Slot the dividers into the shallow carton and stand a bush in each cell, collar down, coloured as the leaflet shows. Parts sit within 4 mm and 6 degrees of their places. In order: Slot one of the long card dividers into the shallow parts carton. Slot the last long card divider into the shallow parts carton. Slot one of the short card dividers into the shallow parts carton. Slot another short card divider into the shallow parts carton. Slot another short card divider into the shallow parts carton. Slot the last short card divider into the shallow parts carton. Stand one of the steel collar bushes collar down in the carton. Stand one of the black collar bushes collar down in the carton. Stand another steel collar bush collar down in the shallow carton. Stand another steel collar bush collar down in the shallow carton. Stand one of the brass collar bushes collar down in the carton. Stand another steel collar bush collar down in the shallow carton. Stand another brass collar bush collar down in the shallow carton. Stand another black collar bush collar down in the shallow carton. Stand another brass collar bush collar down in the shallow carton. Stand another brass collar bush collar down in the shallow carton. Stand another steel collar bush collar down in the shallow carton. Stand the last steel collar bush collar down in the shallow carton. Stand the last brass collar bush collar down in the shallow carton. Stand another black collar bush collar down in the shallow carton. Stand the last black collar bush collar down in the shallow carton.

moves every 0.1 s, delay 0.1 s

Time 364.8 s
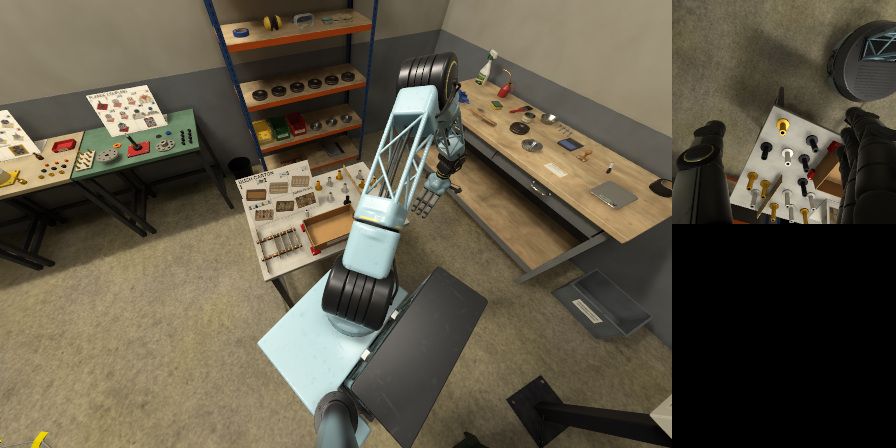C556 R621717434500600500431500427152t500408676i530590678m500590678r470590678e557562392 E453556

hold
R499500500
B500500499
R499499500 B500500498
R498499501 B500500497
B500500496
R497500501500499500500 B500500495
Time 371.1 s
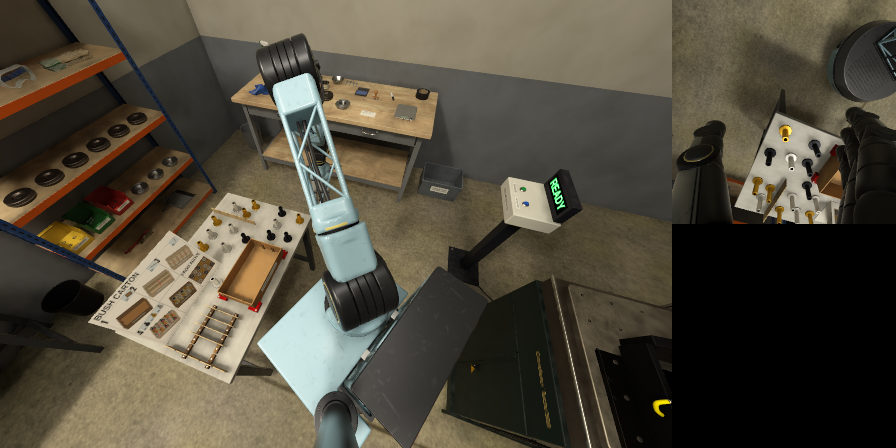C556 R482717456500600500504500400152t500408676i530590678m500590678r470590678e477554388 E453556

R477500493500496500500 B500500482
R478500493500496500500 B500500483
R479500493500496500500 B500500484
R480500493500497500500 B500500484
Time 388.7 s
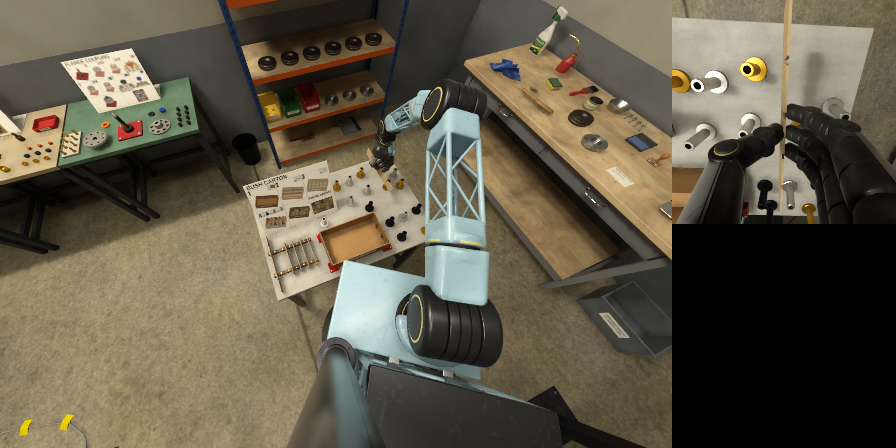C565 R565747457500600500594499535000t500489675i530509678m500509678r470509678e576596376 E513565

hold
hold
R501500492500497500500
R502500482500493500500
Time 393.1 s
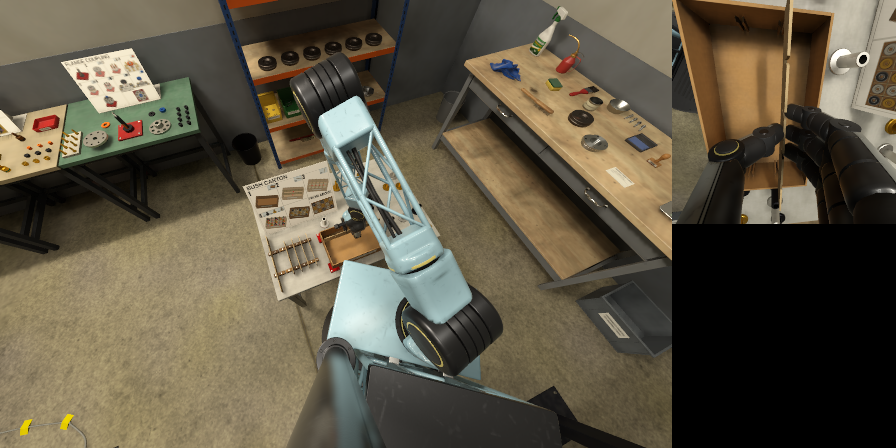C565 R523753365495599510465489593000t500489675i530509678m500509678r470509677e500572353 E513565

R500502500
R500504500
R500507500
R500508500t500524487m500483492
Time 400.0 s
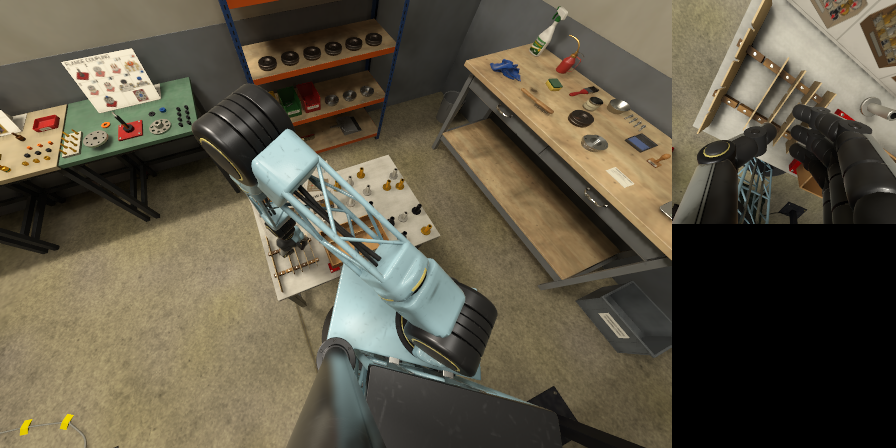C565 R450748338501600504565497576018t500478676i530519678m500519678r470519678e466566317 E513565

R459509485499516501500e481514482
R463509487499516501500
R468510488499516501500
R472512490499516501500
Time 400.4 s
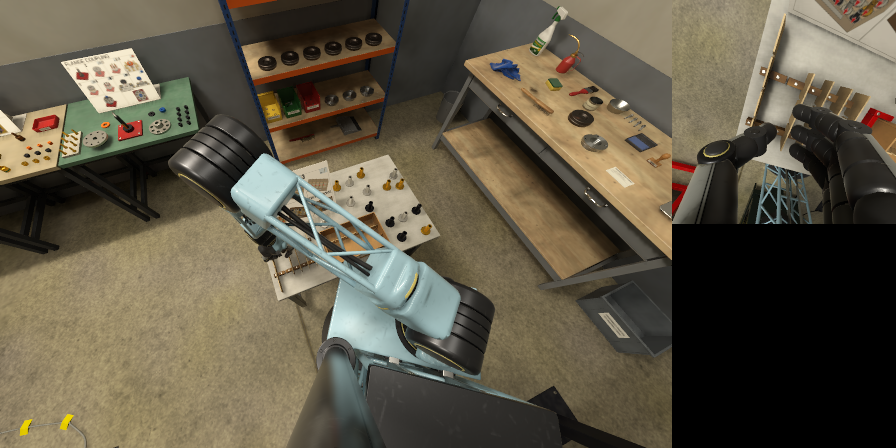C565 R434752332501600502582498557018t500478676i530519678m500519678r470519678e458572309 E513565

R476513492499516501500
R480515493499515501500
R486515494499511501500
R492515496500507500500
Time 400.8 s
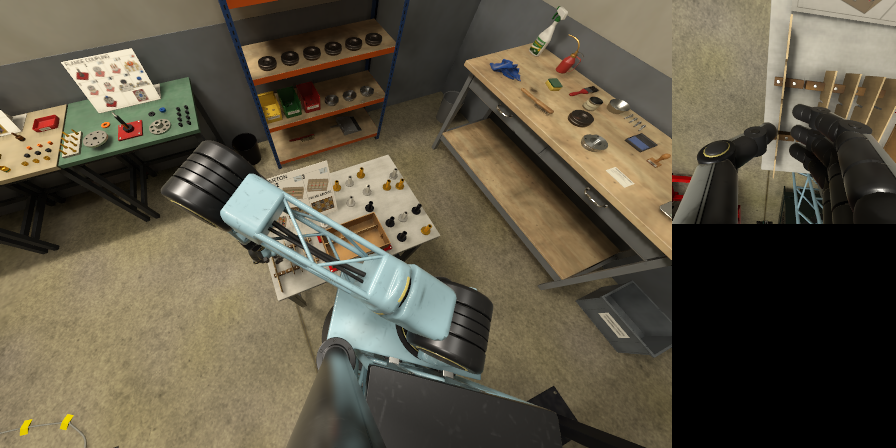C565 R425759329500600500592500539018t500478676i530519678m500519678r470519678e453580305 E513565

R497509499
hold
R500499500500500501500
hold
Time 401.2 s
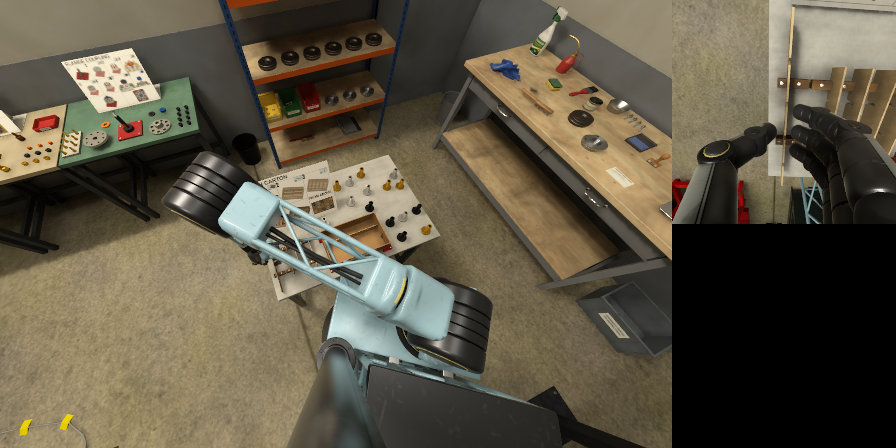C565 R424761329500600500593500536018t500478676i530519678m500519678r470519678e451582305 E513565

R501500500
R501504500
R502509500
R502513500
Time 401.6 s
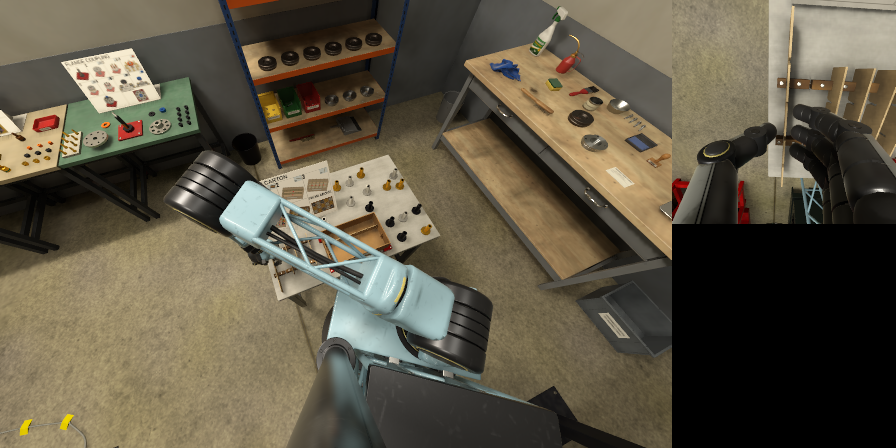C565 R424763329500600500593500536018t500478676i530519678m500519678r470519678e451584306 E513565

R501516500
R502517500
R502515501
R503512500
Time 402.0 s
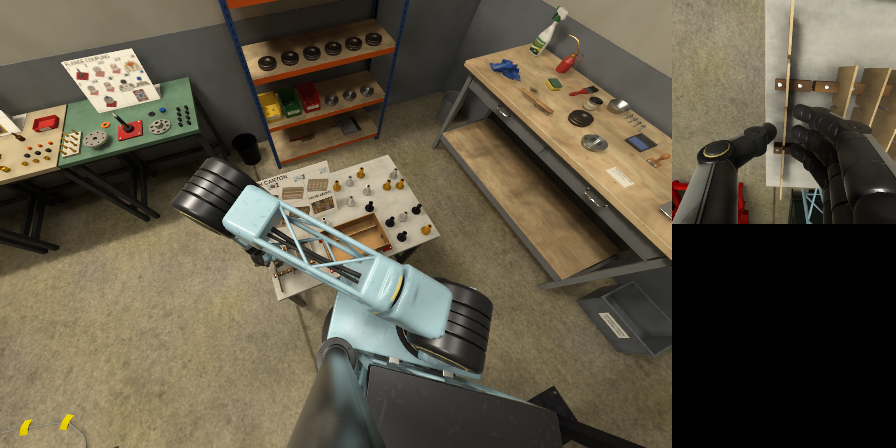C565 R425770329500600500593500536018t500478676i530519678m500519678r470519678e450590307 E513565

R502507500
R501503499
R500501500
hold
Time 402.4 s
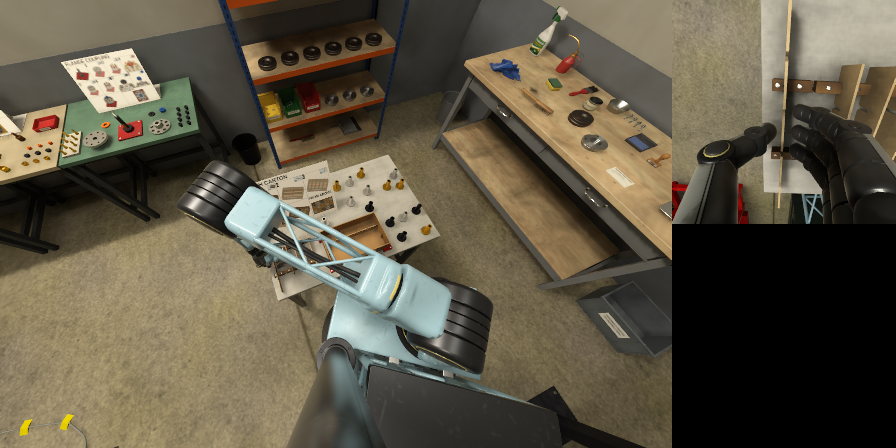C565 R425772329500600500593500536018t500478676i530519678m500519678r470519678e450592308 E513565

hold
Rt500501500i500498500m500498500r500499500
Rt500505500i500495500m500495500r500496500
Ri500495500
Rt500505500i500495500m500495500r500496500
Rt500505500i500495500m500495500r500496500
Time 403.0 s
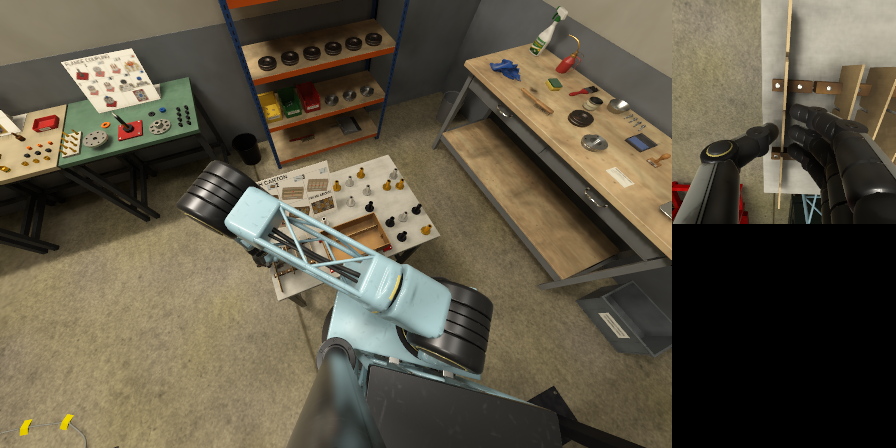C565 R425772329500600500593500536009t500482676i530515678m500515678r470516678e450592308 E513565

Rt500505500i500495500m500495500r500496500
Rt500505500i500495500m500495500r500496500
Rt500505500i500495500m500495500r500496500
Rt500499500m500499500r500496500
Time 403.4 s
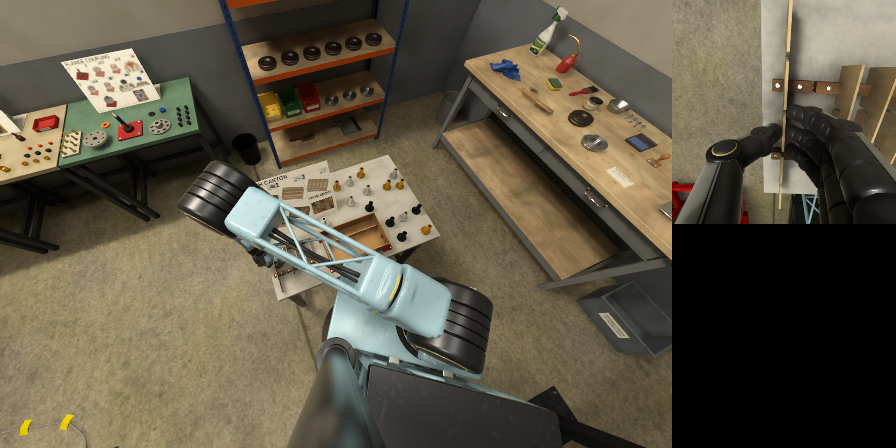C565 R425772329500600500593500536000t500487676i530510679m500510679r470511678e450592308 E513565

Rt500499500i500499500r500496501
Rt500506497i500496498m500496498r500499499
Rt500518492i500491496m500491496r500495497
Rt500527487i500486494m500486494r500490495
